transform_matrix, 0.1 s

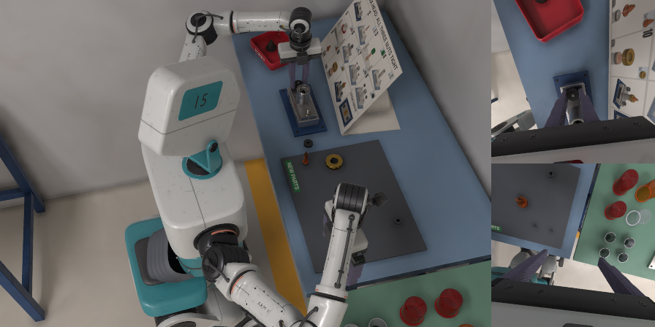R 320 -300 173, 0 0 -100, 0 -100 0, 128. L 481 371 66, 0 -1 -100, 99 -16 0, 28. Base. Camera -43 -843 1425, 15 57 -81, 95 -32 -4
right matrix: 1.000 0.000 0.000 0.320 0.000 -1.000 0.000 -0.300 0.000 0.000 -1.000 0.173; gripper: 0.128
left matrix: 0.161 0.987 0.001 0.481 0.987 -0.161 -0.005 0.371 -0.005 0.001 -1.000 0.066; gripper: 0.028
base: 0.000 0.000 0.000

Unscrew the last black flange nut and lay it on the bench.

right matrix: 1.000 0.000 0.000 0.319 0.000 -1.000 0.000 -0.300 0.000 0.000 -1.000 0.173
left matrix: -0.305 0.952 -0.002 0.482 0.952 0.305 0.003 0.372 0.003 -0.001 -1.000 0.066; gripper: 0.000
